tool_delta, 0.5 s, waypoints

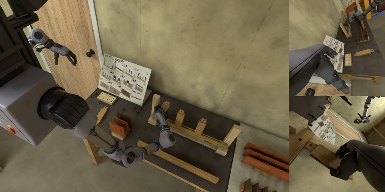R 148 952 741, 44 0 90, -88 -21 43, 37, tips 16 21 124, 23 73 125, 5 73 125, -12 43 56, -28 40 51. L -495 767 961, -1 100 0, -100 -1 -6, 96, tips 15 12 123, 26 -105 124, 5 -106 125, -16 -106 122, -40 -102 103. Base. Camera 1141, 2 74 67, 100 -2 0

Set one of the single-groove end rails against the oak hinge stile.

R503495500500500498485t503536487i498480495m500482494r500500500l500499500 L500500500
